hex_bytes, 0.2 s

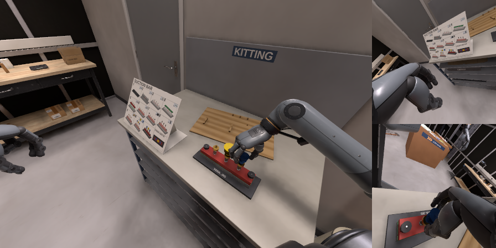R 223 423 324, 0 100 0, -99 0 -12, 47, tips 17 15 124, 26 78 125, 6 78 125, -13 40 67. L -403 283 210, 0 100 0, 0 0 -100, 32, tips 17 -22 124, 26 -71 124, 6 -71 124, -13 -40 67. Base. Head -17 38. Camera 1412, 0 62 78, 100 0 0

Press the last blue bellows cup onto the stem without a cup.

7FF80175E800800800836800800800800800800800800800800800800800800800800800800AA5800800800800800800800800800800800800800800800800800
